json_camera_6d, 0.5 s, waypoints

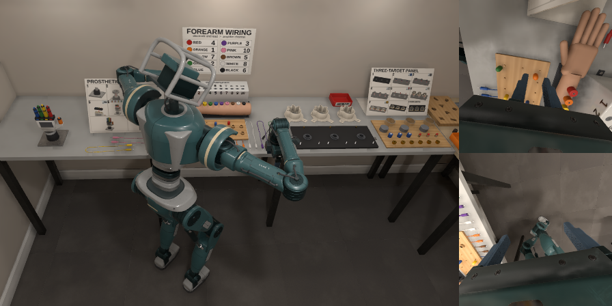R 196 34 1540, -6 71 70, 15 70 -69, 110. L -246 -253 1910, -7 71 70, -4 -71 71, 30. Base. Camera 2120, 6 -71 -71
{"right": {"position": [0.196, 0.034, 1.540], "rotation": [0.987, -0.062, 0.148, 0.148, 0.705, -0.694], "gripper": 0.110}, "left": {"position": [-0.246, -0.253, 1.910], "rotation": [-0.997, -0.020, -0.074, -0.039, -0.706, 0.707], "gripper": 0.030}, "base": [0.000, 0.000, 0.000]}

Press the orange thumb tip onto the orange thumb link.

{"right": {"position": [0.196, 0.034, 1.540], "rotation": [0.987, -0.062, 0.148, 0.148, 0.705, -0.694], "gripper": 0.110}, "left": {"position": [-0.209, -0.212, 1.965], "rotation": [-0.997, -0.017, -0.071, -0.038, -0.709, 0.704], "gripper": 0.030}, "base": [0.000, 0.000, 0.000]}
